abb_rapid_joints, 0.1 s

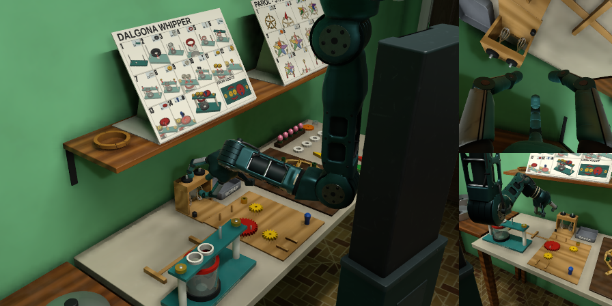R joints -26 -11 113 -49 -75 -57, 466 73 982, 69 18 -70, -21 98 4, 51, tips 0 -34 153, 29 17 152, -29 17 153. Torso joints 832. Base. Camera -524 797 1698, 68 -57 -45, -64 -77 0
MoveAbsJ [-25.7,-10.7,112.8,-49.4,-74.9,-56.7], vmax, fine, tool0;
g_MoveTo 51.0;
Set_thumb [0.0,-34.0,152.6];
Set_index [29.3,16.9,152.4];
Set_middle [-29.0,16.7,152.8];
Set_torso [832.4];
Set_base [0.0,0.0,0.0];

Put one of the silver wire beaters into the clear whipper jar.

MoveAbsJ [-20.6,-9.1,109.5,-47.5,-71.4,-51.3], vmax, fine, tool0;
g_MoveTo 51.1;
Set_thumb [0.0,-34.2,152.6];
Set_index [29.1,16.8,152.4];
Set_middle [-29.3,16.3,152.8];
